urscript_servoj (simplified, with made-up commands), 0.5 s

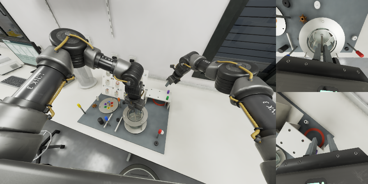R joints 92 13 -110 45 -56 16 -90, 749 -189 164, 27 22 -94, 62 -78 0, 34. L joints 104 7 -113 109 -65 7 -14, 450 59 174, 0 0 -100, -42 -91 0, 9. Torso joints 885. Base. Camera 131 8 682, 69 7 -72, 10 -99 0
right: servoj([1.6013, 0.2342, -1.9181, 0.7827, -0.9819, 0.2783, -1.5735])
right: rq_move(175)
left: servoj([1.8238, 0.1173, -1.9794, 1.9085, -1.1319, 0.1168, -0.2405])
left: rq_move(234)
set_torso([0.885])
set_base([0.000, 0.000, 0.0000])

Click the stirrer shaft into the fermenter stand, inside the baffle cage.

left: servoj([1.8104, 0.1151, -1.9867, 1.9013, -1.1277, 0.1043, -0.2460])
left: rq_move(254)
set_base([0.000, 0.000, 0.0001])
